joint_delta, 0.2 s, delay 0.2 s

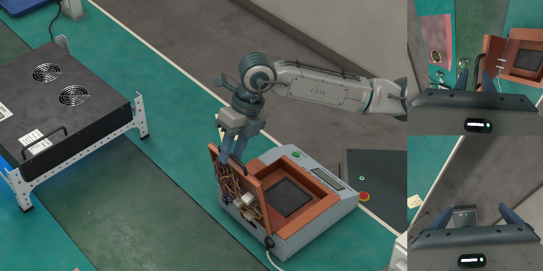R joints 48 0 68 0 -116 0, 725 -239 325, 0 0 -100, 0 -100 0, 110. L joints 26 50 81 33 -92 -55, 604 667 343, 27 27 -93, -65 -65 -38, 32. Torso joints 918. Camera 488 1674 1394, 12 -71 -70, -99 -11 -6

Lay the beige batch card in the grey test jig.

R500500500501500500500 L514503550509458513500
